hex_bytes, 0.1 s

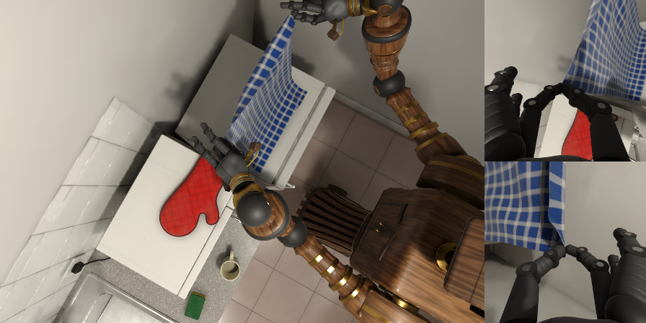R 160 816 493, -84 53 15, -52 -85 10, 0, tips 0 -9 145, 23 78 145, 0 7 147, -23 77 145. L -47 799 118, -31 63 71, 76 61 -21, 0, tips 0 4 144, 23 -77 145, 0 -6 148, -23 -78 145. Camera 1385, 0 100 8, 100 0 0

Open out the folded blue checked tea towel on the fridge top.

7AB7EB9238367F9814FFB80080080080080080080080080080080080079C7AA9117B2735835FFF800800800800800800800800800800800800
